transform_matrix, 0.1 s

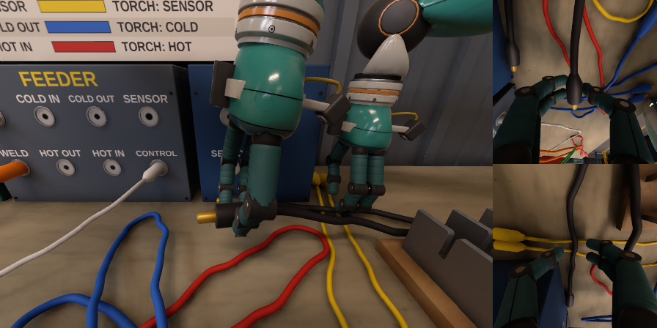R 466 -158 42, 0 7 -100, -100 0 0, 33, tips 0 -25 145, 12 25 147, -12 25 146. L 359 8 90, -3 19 -98, -98 -20 -1, 17, tips 0 17 144, 12 -18 146, -12 -18 146. Base. Head 0 23. Camera 201 0 210, 92 0 -39, 0 -100 0
right matrix: 0.000 -1.000 -0.004 0.466 -0.998 0.000 0.066 -0.158 -0.066 0.004 -0.998 0.042; gripper: 0.033; thumb: 0.000 -0.025 0.145; index: 0.012 0.025 0.147; middle: -0.012 0.025 0.146
left matrix: 0.201 -0.979 -0.032 0.359 -0.961 -0.203 0.186 0.008 -0.188 -0.006 -0.982 0.090; gripper: 0.017; thumb: 0.000 0.017 0.144; index: 0.012 -0.018 0.146; middle: -0.012 -0.018 0.146
base: 0.000 0.000 0.000
head: 0.001 0.398

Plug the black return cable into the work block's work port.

right matrix: -0.012 -1.000 0.000 0.468 -0.998 0.012 0.061 -0.158 -0.061 0.001 -0.998 0.027; gripper: 0.024; thumb: 0.000 -0.021 0.144; index: 0.012 0.021 0.146; middle: -0.012 0.022 0.146
left matrix: 0.201 -0.979 -0.031 0.358 -0.962 -0.203 0.184 0.008 -0.187 -0.007 -0.982 0.090; gripper: 0.003; thumb: 0.000 -0.013 0.128; index: 0.012 0.009 0.133; middle: -0.012 0.009 0.133
